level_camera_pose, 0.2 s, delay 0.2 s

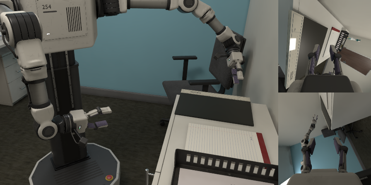R -121 510 812, 84 15 52, -27 95 16, 58. L 482 487 1130, 0 61 -79, 9 -79 -61, 32. Camera 623, 0 45 89, 100 -1 0
R470627453584515552473595516058 L621622533500561421509421439032

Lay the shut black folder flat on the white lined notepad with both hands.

R476641464572521567478597493058 L630637534526554420518416449032
